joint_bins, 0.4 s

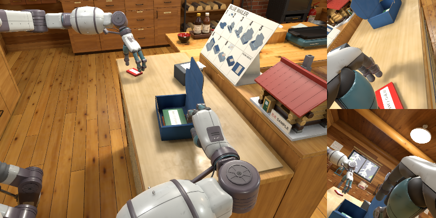R joints 70 46 -29 76 143 -75 -82, 767 -254 947, 8 82 -57, 6 57 82, 14, tips 21 41 153, 30 75 155, 6 76 155. L joints 71 71 -42 92 106 -64 -53, 694 463 836, 1 -2 -100, -49 87 -3, 99, tips 21 2 153, 30 -118 155, 6 -118 155. Torso joints 385. Base. Camera 538 -760 1388, 21 79 -57, 96 -26 -1

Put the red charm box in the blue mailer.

128 128 128 128 128 128 128 31 128 128 128 128 128 128 128 128 128 123 126 127 126 124 132 125 214 128 128 128 128 128 128 128 128 128 128 128 128 128
